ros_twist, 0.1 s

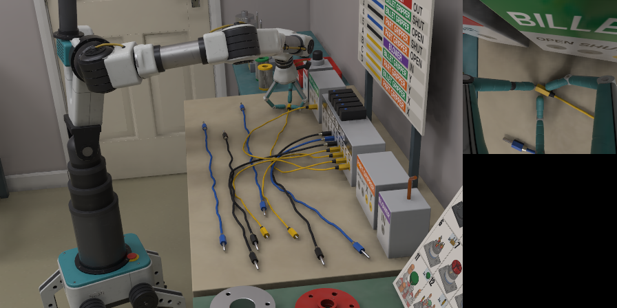R 720 -48 -12, 19 23 -96, -60 -74 -30, 24, tips 0 -19 167, 16 10 167, -16 9 167. Base. Camera -250 -1905 877, 33 83 -45, 91 -40 -6

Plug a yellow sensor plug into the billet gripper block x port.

twist: {linear: {x: -0.017, y: 0.015, z: -0.004}, angular: {x: 0.29, y: -0.22, z: 0.06}}
gripper: {position: 0.025}
thumb: {thumb_x: 0.000, thumb_y: 0.000, thumb_z: 0.000}
index: {index_x: 0.000, index_y: 0.000, index_z: 0.000}
middle: {middle_x: 0.000, middle_y: 0.000, middle_z: 0.000}
cmd_vel: {linear: {x: 0.000, y: 0.000}, angular: {z: 0.00}}
